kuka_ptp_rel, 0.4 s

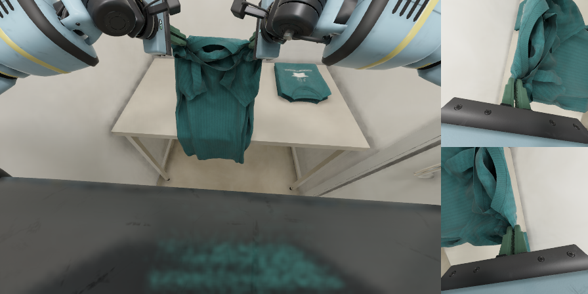R joints 117 28 -87 100 -129 68 -17, 628 -59 1174, 79 21 -58, 59 0 81, 4. L joints 110 45 -78 104 60 -57 -34, 629 153 1175, 76 -34 -56, -59 0 -81, 5. Torso joints 469. Base. Camera 141 4 1373, 53 4 -85, 7 -100 0

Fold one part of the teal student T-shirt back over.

R: PTP_REL {A1 -3.92, A2 -1.93, A3 -2.43, A4 -6.17, A5 -7.78, A6 -6.79, A7 0.50}
R: GRIP(0.0)
L: PTP_REL {A1 -4.54, A2 -2.58, A3 -0.99, A4 -6.41, A5 -6.88, A6 7.57, A7 -1.39}
L: GRIP(0.0)
